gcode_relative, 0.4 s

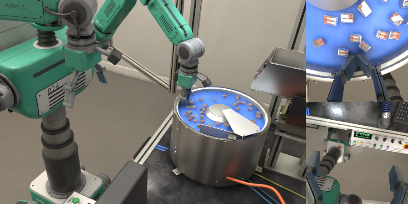R 413 -233 237, 0 0 -100, 0 -100 0, 116. L 521 189 9, 0 0 -100, 5 -100 0, 0. Base. Camera 859 -728 651, -38 74 -56, 88 48 4

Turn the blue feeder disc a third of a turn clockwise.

T2 G91 G1 X-0.2 Y15.6 Z0.0 A-0.1 B0.1 C-6.3 S0.0
